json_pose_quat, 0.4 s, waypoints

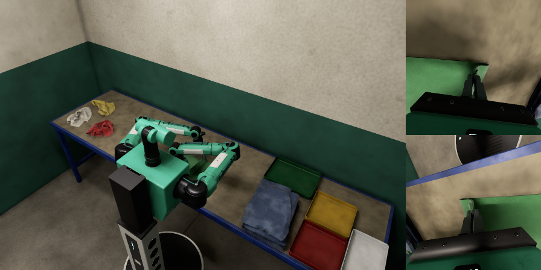R 362 54 77, -1 -34 -94, 2 94 -34, 4. L 578 50 77, 0 -33 -94, -1 -94 33, 6. Base. Camera -639 -777 1470, 64 44 -63, 56 -83 0
{"right": {"position": [0.362, 0.054, 0.077], "rotation": [0.005, -0.009, -0.985, 0.173], "gripper": 0.004}, "left": {"position": [0.578, 0.050, 0.077], "rotation": [0.166, 0.986, -0.006, 0.001], "gripper": 0.006}, "base": [0.000, 0.000, 0.000]}

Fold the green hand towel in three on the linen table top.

{"right": {"position": [0.362, 0.090, 0.060], "rotation": [0.001, -0.005, -0.975, 0.222], "gripper": 0.002}, "left": {"position": [0.580, 0.086, 0.059], "rotation": [0.219, 0.976, -0.006, -0.002], "gripper": 0.007}}
